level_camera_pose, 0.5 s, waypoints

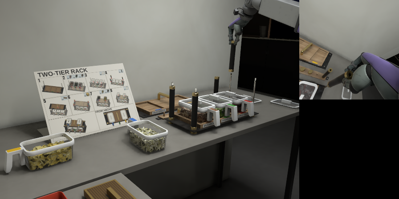R 431 115 1510, 0 100 1, -34 -1 94, 17, tips 15 31 122, 24 61 123, 6 63 123, -8 28 65, -17 31 56. Base. Camera 1274, 0 27 96, 100 0 0
R608529627500600501466499594017t500500500i500500500m500500500r500500500l500500500 B500500500

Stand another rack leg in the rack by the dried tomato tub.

R607532628502600501466499594002t501512496i499496499m500493497r500500499l500500501
